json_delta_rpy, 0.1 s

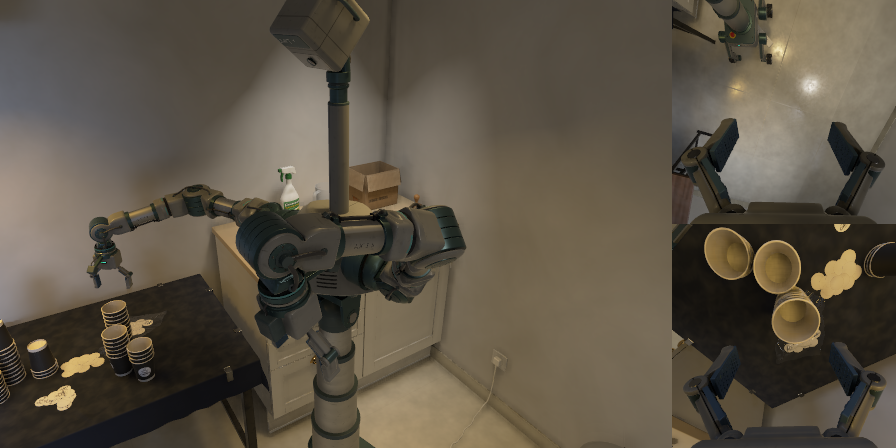R 342 -716 102, 0 0 -100, 66 -76 0, 96. L 461 350 489, -24 0 -97, 0 100 0, 96. Base. Camera 832 744 959, -68 -61 -42, -67 74 0

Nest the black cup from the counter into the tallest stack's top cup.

{"right": {"position": {"x": -4.3, "y": 6.9, "z": 8.1}}}
